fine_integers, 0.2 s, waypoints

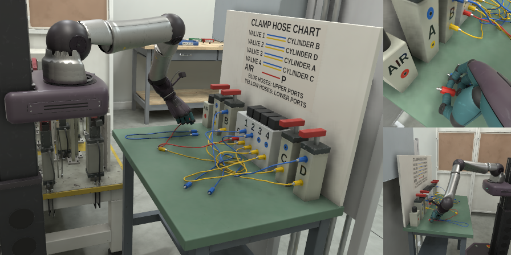R 607 262 888, 47 17 -87, 10 -99 -14, 0, tips 18 37 105, 19 59 107, 6 44 65, -9 41 58, -21 41 52. Base. Camera -162 -1027 1393, 49 81 -33, 86 -50 7
60666,26166,88797,-28902,-890,-7359,0,1801,3687,10494,1937,5895,10664,612,4357,6465,-945,4058,5803,-2137,4065,5230,0,0,0

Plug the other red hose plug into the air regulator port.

61363,26042,91624,-26550,1706,-6594,0,2101,5738,9095,2337,3745,9164,611,4405,6355,-1047,4130,5635,-2116,4093,5153,-6,-2,2
